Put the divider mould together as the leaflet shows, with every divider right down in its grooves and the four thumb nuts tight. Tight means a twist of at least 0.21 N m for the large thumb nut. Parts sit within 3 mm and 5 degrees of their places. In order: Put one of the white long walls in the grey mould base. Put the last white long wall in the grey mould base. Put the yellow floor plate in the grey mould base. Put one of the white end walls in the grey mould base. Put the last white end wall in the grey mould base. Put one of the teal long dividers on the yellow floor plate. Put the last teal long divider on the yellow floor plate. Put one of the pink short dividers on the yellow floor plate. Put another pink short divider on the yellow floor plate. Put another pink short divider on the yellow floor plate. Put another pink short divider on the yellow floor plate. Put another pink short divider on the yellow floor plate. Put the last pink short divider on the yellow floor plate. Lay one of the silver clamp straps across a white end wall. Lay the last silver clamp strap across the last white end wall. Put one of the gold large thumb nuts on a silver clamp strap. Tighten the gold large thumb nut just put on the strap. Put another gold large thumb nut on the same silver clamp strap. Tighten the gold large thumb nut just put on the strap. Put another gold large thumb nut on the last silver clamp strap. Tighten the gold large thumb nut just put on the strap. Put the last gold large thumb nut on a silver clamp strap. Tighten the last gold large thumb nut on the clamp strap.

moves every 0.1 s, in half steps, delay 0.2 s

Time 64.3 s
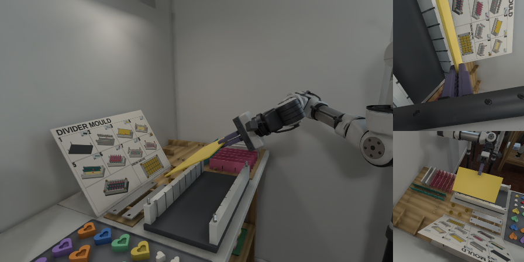C514 R518553417421549536455413521003e607526475

R497516455
R499522469
R499528478
R499536486
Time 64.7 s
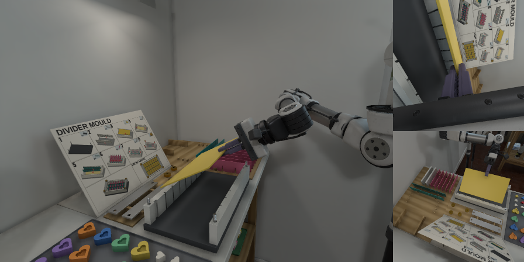C514 R517557406420549535456413520003e595525471

R500544492
R501546498
R502544500
R502540500
